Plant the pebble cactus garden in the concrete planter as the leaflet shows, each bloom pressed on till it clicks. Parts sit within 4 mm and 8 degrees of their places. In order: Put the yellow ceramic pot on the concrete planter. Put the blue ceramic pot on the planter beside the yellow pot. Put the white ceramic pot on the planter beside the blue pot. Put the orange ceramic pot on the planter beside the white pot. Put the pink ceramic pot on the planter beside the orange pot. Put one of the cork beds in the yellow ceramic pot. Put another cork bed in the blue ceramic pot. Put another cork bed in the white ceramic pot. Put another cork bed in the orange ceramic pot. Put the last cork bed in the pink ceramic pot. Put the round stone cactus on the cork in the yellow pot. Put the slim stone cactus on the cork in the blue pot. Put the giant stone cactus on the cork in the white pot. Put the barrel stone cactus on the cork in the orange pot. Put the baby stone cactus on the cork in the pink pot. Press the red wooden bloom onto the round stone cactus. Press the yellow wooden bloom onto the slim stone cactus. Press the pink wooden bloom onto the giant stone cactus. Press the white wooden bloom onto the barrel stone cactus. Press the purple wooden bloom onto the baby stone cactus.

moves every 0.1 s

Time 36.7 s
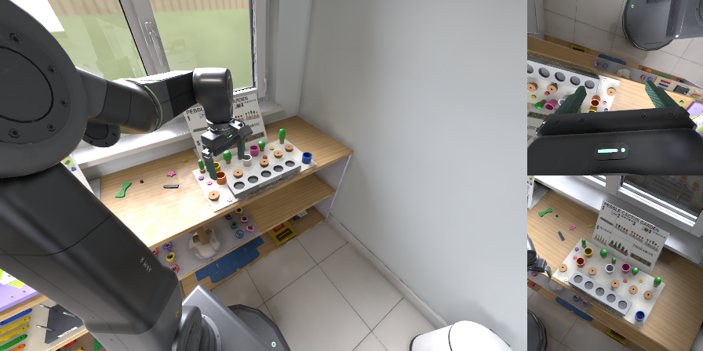C543 R470599364500600500441500419110e450510279

R499500499
B499498500
B498491500
B496483500
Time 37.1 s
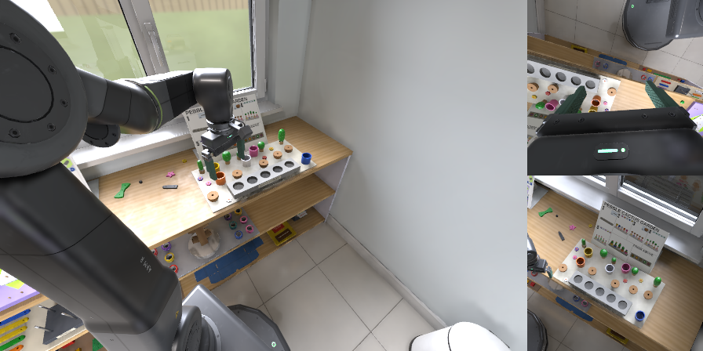C543 R470599364500600500441500419110e449510279

R501500501 B493474500
B491466500
B489459500
B488452500
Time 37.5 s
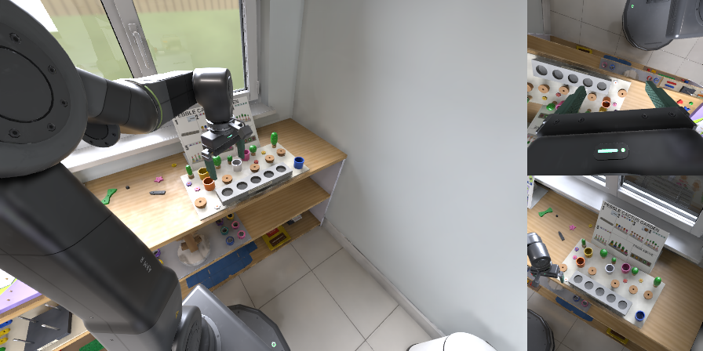C543 R470599364500600500441500419110e448510278

B486447500
B485442500
B484438500
B483435500
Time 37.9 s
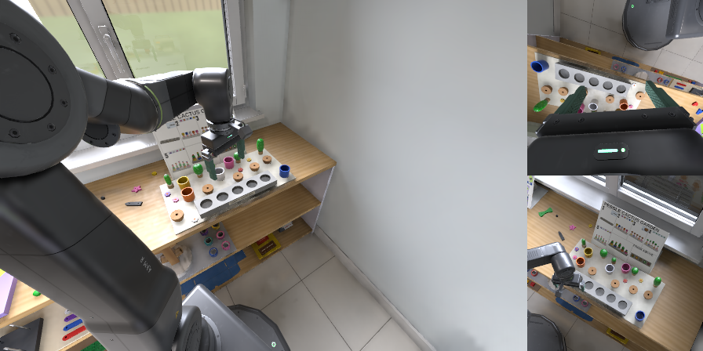C543 R469599364500600500441500419110e447510277

B482434500
B482434500
B483434500
B484436500
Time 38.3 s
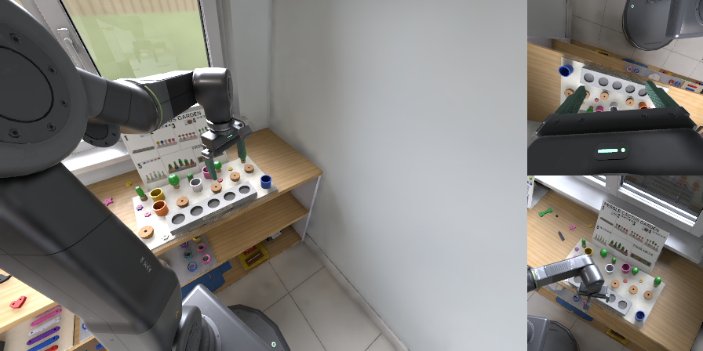C543 R469599364500600500441500419110e447510277

B484439500
B485443500
B486448500
B488454500
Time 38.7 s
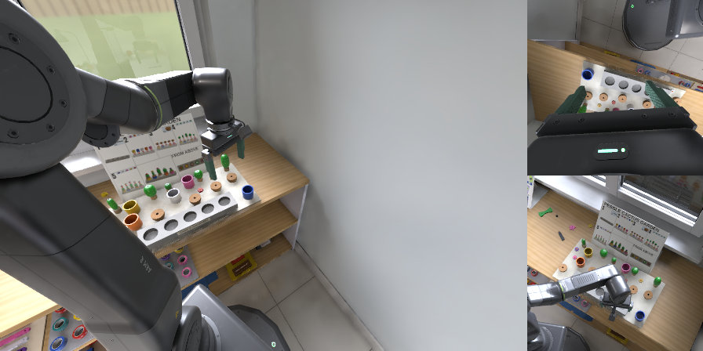C543 R469599364500600500441500419110e447510277

B490461500
B492468500
B494476500
B496484500
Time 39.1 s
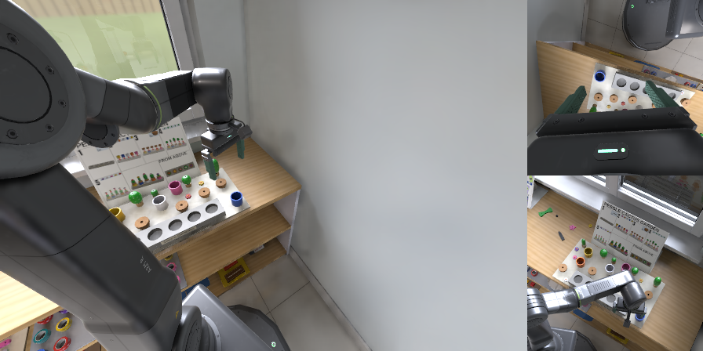C543 R469599364500600500441500419110e448510278

hold
hold
hold
hold
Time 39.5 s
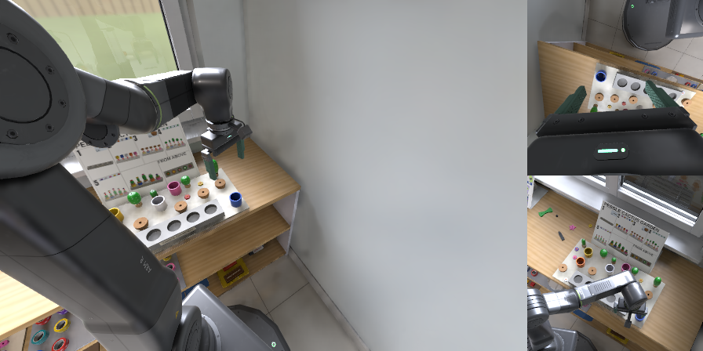C543 R469599364500600500441500419110e450510279

hold
R492503500500501500460
R481506499500502500460
R467512500500502500460
